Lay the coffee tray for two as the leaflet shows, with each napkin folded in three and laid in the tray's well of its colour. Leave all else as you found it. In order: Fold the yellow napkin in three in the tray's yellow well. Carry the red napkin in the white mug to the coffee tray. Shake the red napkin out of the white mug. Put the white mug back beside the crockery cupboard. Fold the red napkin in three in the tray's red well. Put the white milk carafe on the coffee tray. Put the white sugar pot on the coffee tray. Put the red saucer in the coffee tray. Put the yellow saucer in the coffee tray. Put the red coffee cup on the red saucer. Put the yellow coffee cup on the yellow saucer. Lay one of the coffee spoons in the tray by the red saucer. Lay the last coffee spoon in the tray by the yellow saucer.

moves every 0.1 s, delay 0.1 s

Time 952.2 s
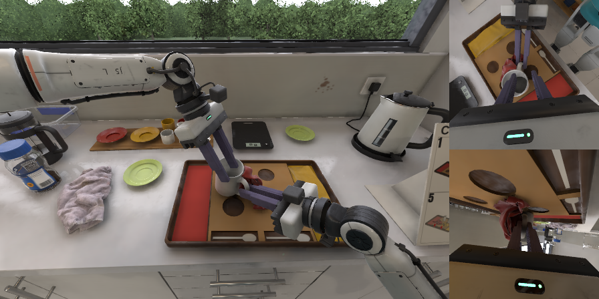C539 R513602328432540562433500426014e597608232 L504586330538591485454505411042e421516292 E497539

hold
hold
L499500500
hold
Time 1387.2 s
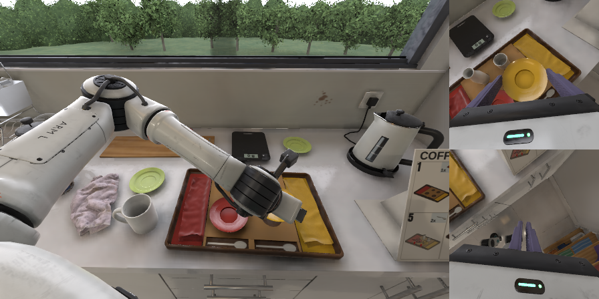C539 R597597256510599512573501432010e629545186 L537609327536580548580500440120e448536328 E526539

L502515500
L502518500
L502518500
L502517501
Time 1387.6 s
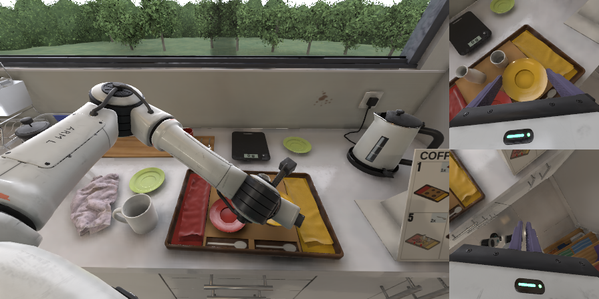C539 R597597256510599512573501432010e629545186 L538616327536580548580500440120e449541328 E526539

L501516501
L501512500
L501507499
hold
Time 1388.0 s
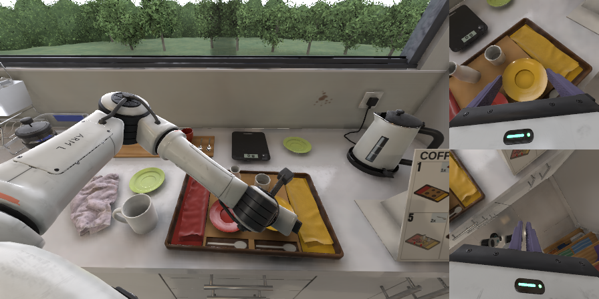C539 R597597256510599512573501432010e629545186 L538622327536580548580500440120e451544328 E526539

hold
hold
L500501501
L500502501
L499503501
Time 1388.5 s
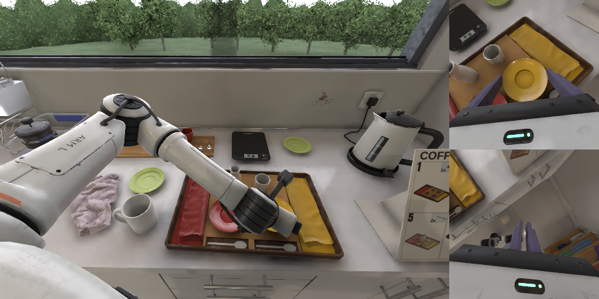C539 R597597256510599512573501432010e629545186 L538623328536580548580500440120e451544328 E526539

L499504500
L500503500
L500502500
L500502499
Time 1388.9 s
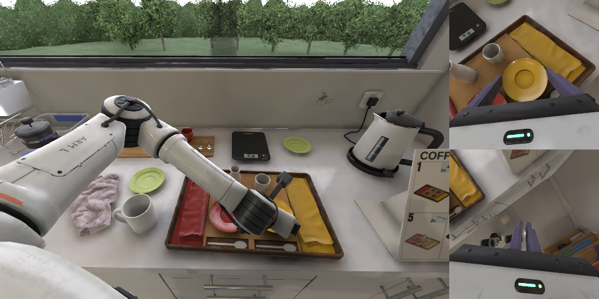C539 R597597256510599512573501432010e629545186 L538625328536580548580500440120e451545328 E526539

hold
L500501500
L500502500
L500502500
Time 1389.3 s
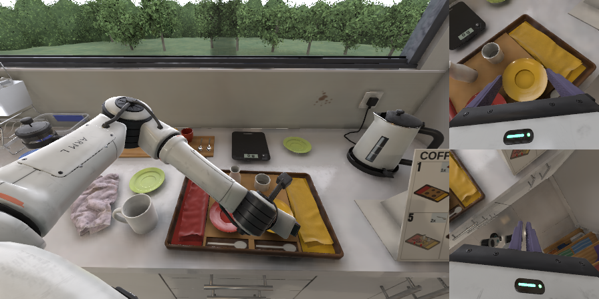C539 R597597256510599512573501432010e629545186 L538625328536580548580500440120e451546328 E526539

L500502500
hold
L500501499
L500501499
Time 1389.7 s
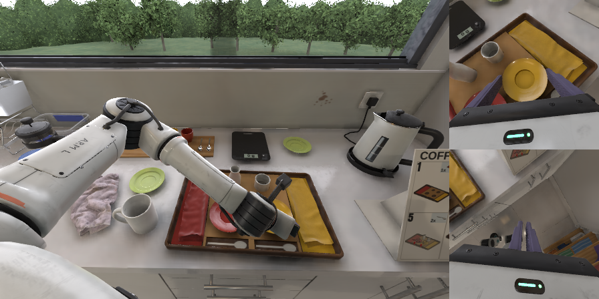C539 R597597256510599512573501432010e629545186 L538626327536580548580500440120e451546328 E526539

L500502500
hold
L500501500
L500501500
hold
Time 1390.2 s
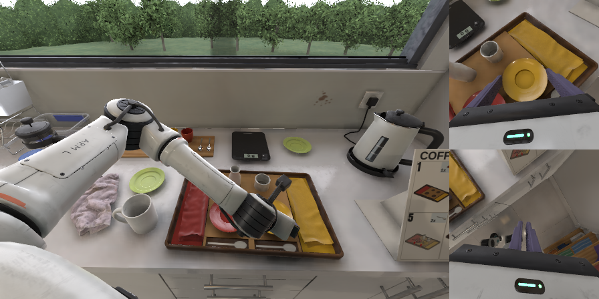C539 R597597256510599512573501432010e629545186 L538627327536580548580500440120e451547328 E526539

L500500500
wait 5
L500500500500500500514
hold
hold
hold
hold
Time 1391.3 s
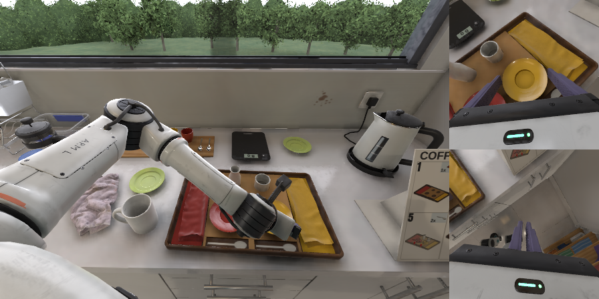C539 R597597256510599512573501432010e629545186 L538627327536580548580500440128e451546328 E526539

hold
L500497500
L500493500
L500486500
L499481500
L498476501
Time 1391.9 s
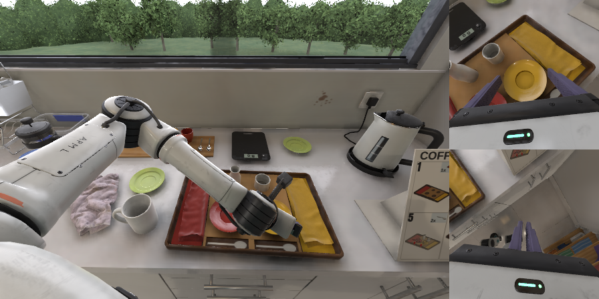C539 R597597256510599512573501432010e629545186 L538622327537579548580500440128e450543328 E526539

L498472503500500500495
L496469505
L493467506
L491467508499500501495
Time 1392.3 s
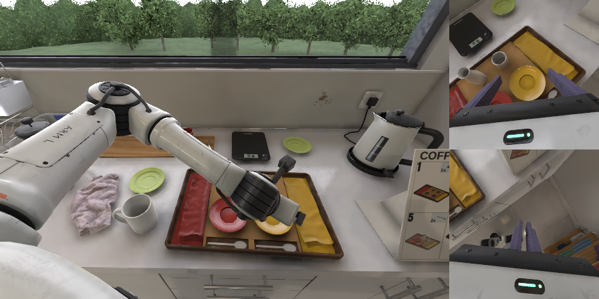C539 R597597256510599512573501432010e629545186 L537609329537579548580500440123e445535328 E526539

L490468510500499500500
L486474516501495500495
L482482522501491500500
L480490529501488500495
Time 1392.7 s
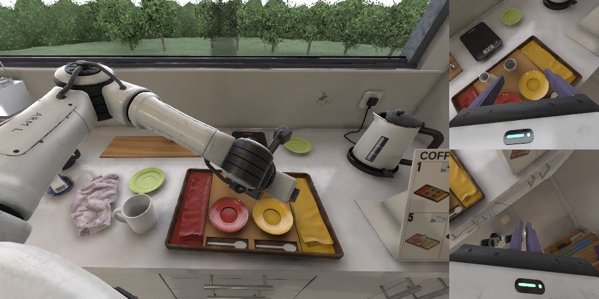C539 R597597256510599512573501432010e629545186 L531597335534579550583500444113e438528327 E526539

L477497533502485500500
L476499535503484500495
L476499534502484499500
L476499535502484499497
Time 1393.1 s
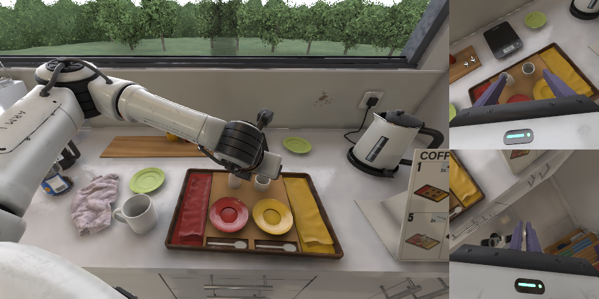C539 R597597256510599512573501432010e629545186 L521595349522578559593501464103e433529327 E526539

L476499535502485500495
L476499535502485500496
L476500535503485500495e496499499
L475500535503484500496
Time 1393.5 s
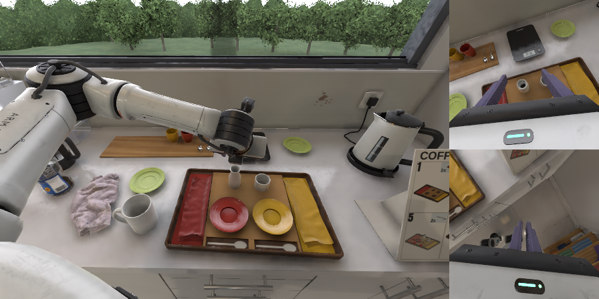C539 R597597256510599512573501432010e629546186 L510595364508576564599501486093e430529326 E526539

L475498534502484500495
L474500534502485500500
L473502535502485500496
L471504536502485500500
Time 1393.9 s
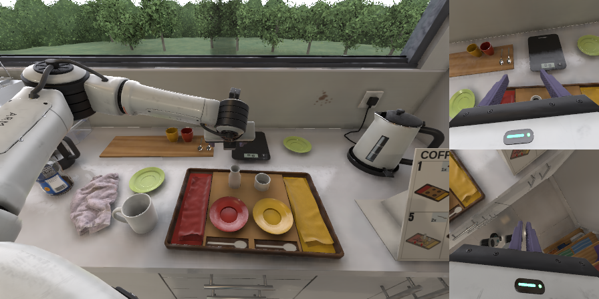C539 R595595255511599512572501431010e627544185 L498593380494574567600501508084e429529328 E526539

L469505535502485500496
L467506535502486500500
L468506535502486501496
L468506536502486501500
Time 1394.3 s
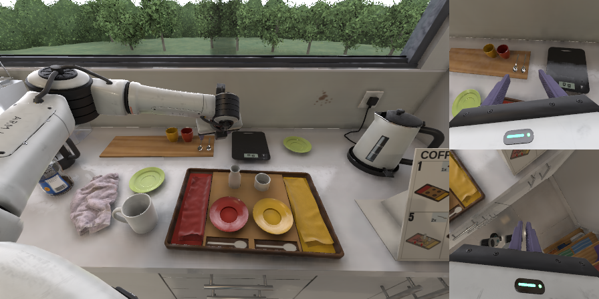C539 R595596255510599512572501431010e627544185 L484595396478572565595501531076e429531328 E526539

L469506536502486501496
L469507535502486500500
L470508532502486500500
L474510529501489501500
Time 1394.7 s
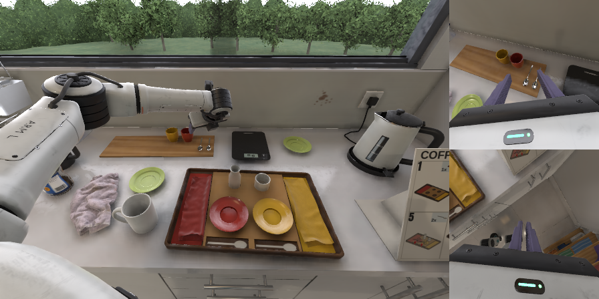C539 R595596255511599512572501431010e627544185 L470598411464571560586501551072e434535329 E526539

L479513525501492501496
L483516522501494500500
L487517518501496500500
L492513513501497500500
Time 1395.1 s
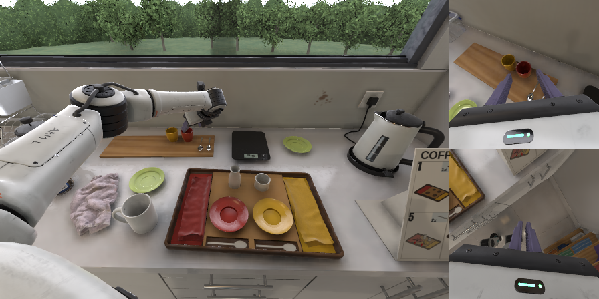C539 R595596255511599512572501431010e627544185 L460604422455570556579501562068e442541330 E526539

L496508508
L499504503
hold
L500500500500500500500
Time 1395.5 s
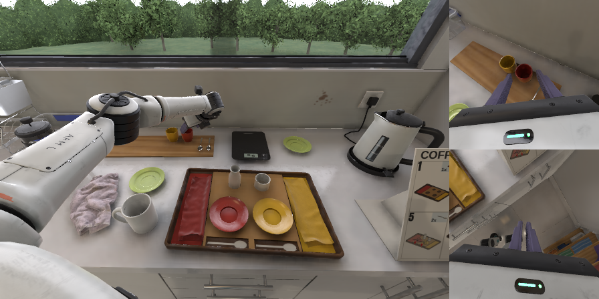C539 R595596255511599512572501431010e627544185 L458608425454570555577501563068e444543329 E526539

hold
hold
hold
L499502501
L498503503
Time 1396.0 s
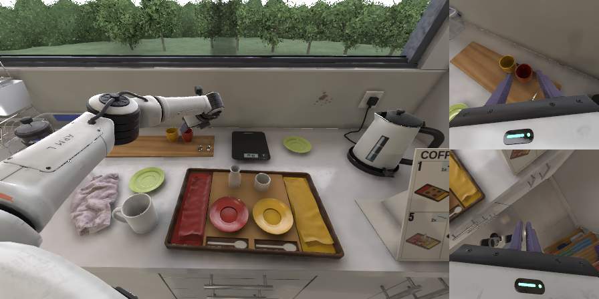C539 R595596255510599512572501431010e627544185 L458608425454570555577501563068e444543329 E526539

L498504503
L499505503
L499505503
L498505503
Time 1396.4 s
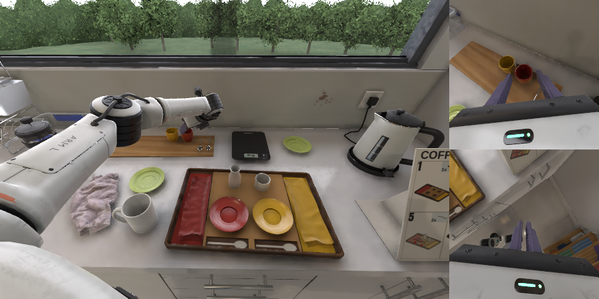C539 R595596255510599512572501431010e627544185 L457610426454570555577501563068e446544329 E526539

L497504503
L497504503
L498504502
L498505502
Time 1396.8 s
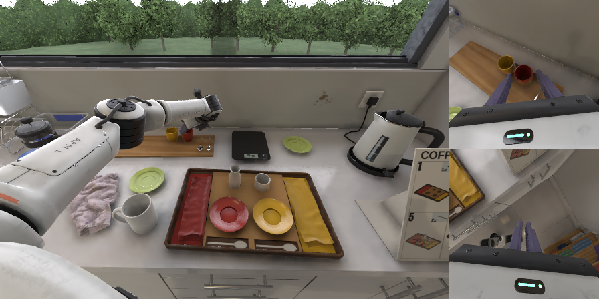C539 R595596255510599512572501431010e627544185 L456611428454570555577501563068e447546329 E526539

L498505503
L498504503
L498504503
L498504503
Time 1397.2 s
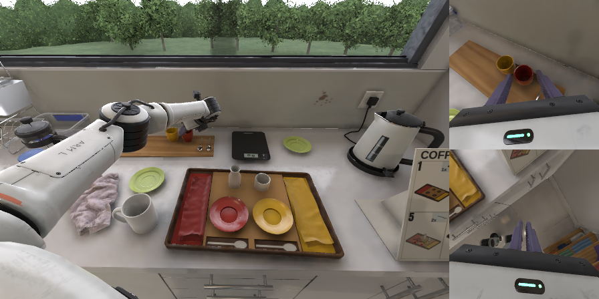C539 R595596255510599512572501431010e627544185 L455613429454570555577501563068e449547329 E526539

L498504503
L497504503
L498505502
L498504502
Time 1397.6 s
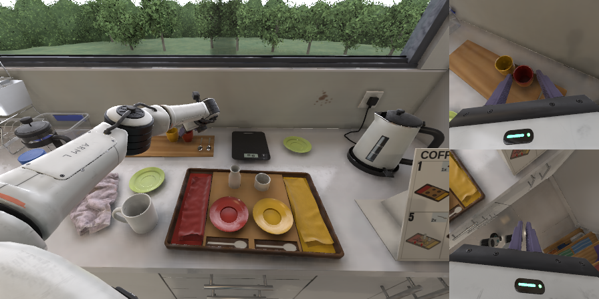C539 R595596255510599512572501431010e627544185 L454615430454570555577501563068e450549328 E526539

L498504503
L497504504
L498504503
L498504502500500499500
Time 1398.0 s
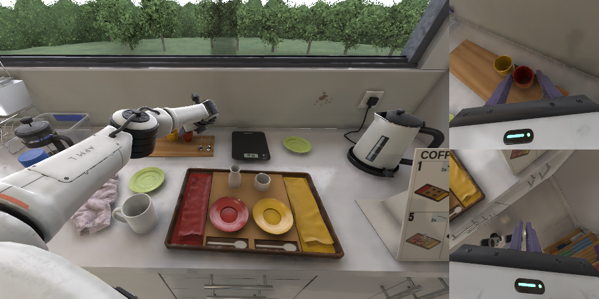C539 R595596255510599512572501431010e627544185 L453617431454570555577501563068e453551328 E526539

L498504503
L497504503
L498504502
L499503502
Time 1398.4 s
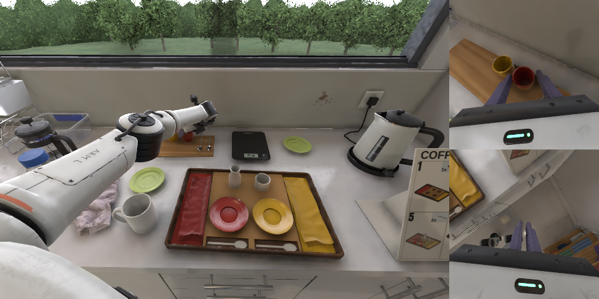C539 R595596255510599512572501431010e627544185 L452619432455570555577500563068e455553327 E526539

hold
hold
L500500500501500500495
hold
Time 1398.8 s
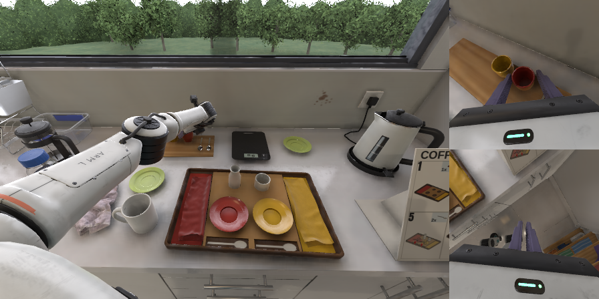C539 R595596255510599512572501431010e627544185 L452620433455570555577500563068e456553327 E526539

hold
L499499500500500500495
hold
L500500500500500500495
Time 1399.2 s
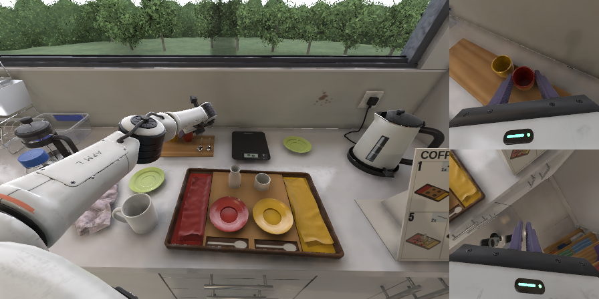C539 R595596255510599512572501431010e627544185 L452619433455570556577499563059e455553327 E526539

hold
L501501500499500500495
hold
L500501500500500500500
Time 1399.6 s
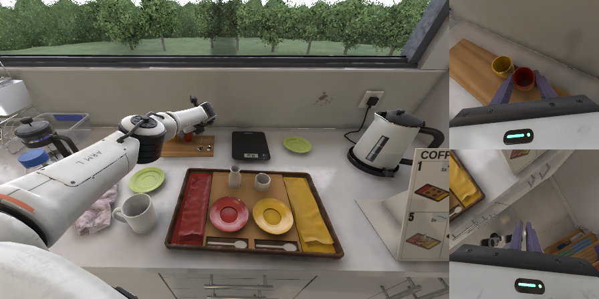C539 R595596255511599512572501431010e627544185 L452619433455570555577500564056e457553327 E526539

hold
hold
hold
hold
L501498500
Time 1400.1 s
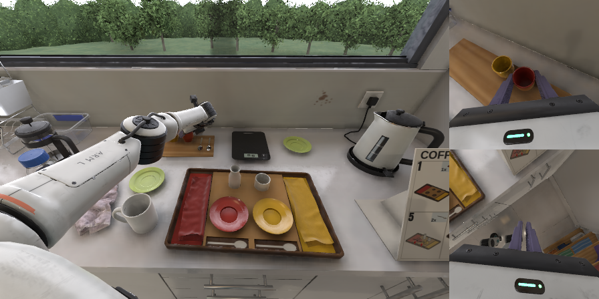C539 R595596255510599512572501431010e627544185 L452619433455570555577500564056e456553327 E526539

L501494499
L501487498
L502481497
L503478495
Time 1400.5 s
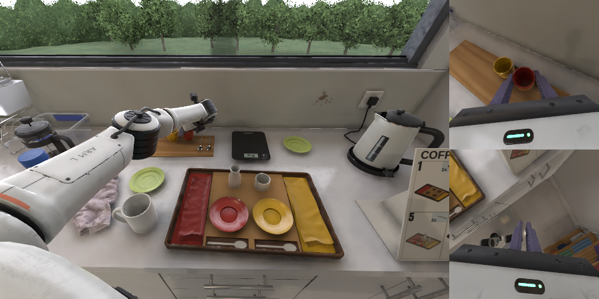C539 R595596255510599512572501431010e627544185 L453614432455570555577500563056e451549328 E526539

L504478492
L506477488500501500500
L508476485500503500500
L509476482500504500500
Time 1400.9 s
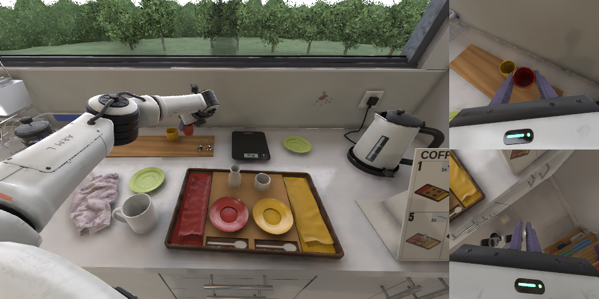C539 R595596255510599512572501431010e627544185 L456604427456570557579499561056e441541330 E526539

L511477478499503500500
L512479475499503500500
L513482473500504500500
L515486469500506500500
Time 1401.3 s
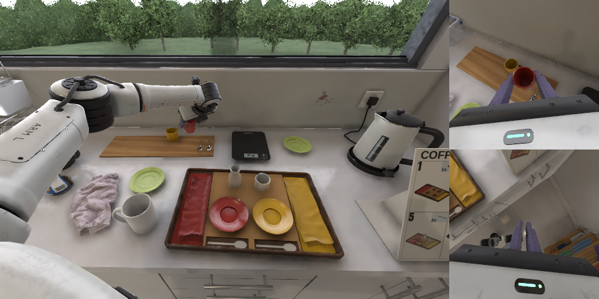C539 R595596255510599512572501431010e627544185 L461595416460570559582499557056e431534329 E526539

L517490466499507500500
L518495463499508500500
L519497462499508500500
L520498461499508501500
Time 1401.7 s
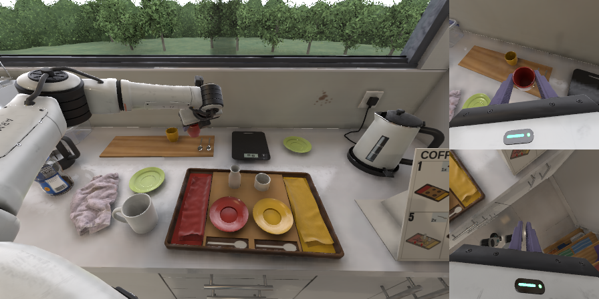C539 R595596255510599512572501431010e627544185 L468592400467570564589499546056e423531327 E526539

L521497461499508500500
L520498460500508500500
L519498460500508500500e498494499
L519498460499509500500
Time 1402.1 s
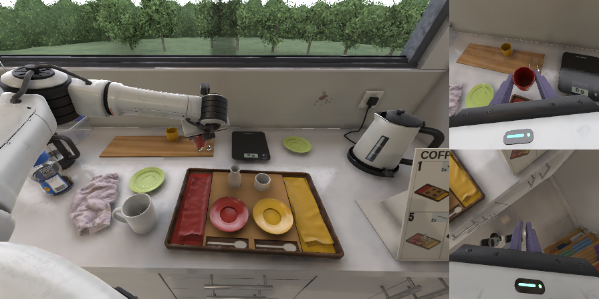C539 R595595255510599512572501431010e627544185 L477591383476569568594499534056e421529326 E526539

L519498460499509500500
L519500461499508500500
L519501462499508500500
L519504461499508500500
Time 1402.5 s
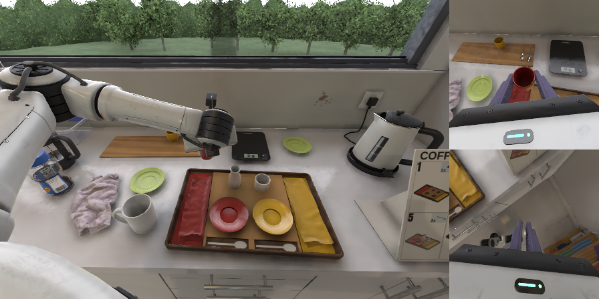C539 R597597256510599512573501432010e629545186 L485592365484570570597499523056e423529325 E526539

L519506461500508500500
L519506462500508500500
L518506463500508501500
L517507464500508500500e524497503
